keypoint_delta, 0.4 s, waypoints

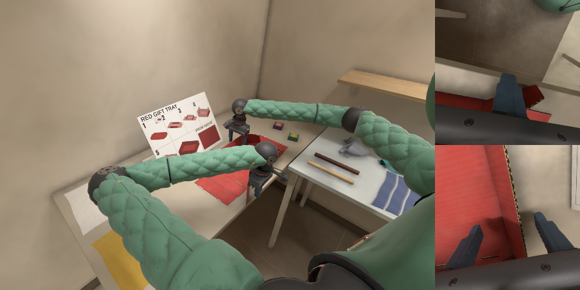R 127 651 948, 0 100 0, -76 0 65, 74. L 186 661 594, 0 100 0, -66 0 -76, 0. Base. Camera 701, 2 58 82, 100 -3 0

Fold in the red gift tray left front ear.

R499500501502499498502501498 L498505499498500498503500505 B500500500
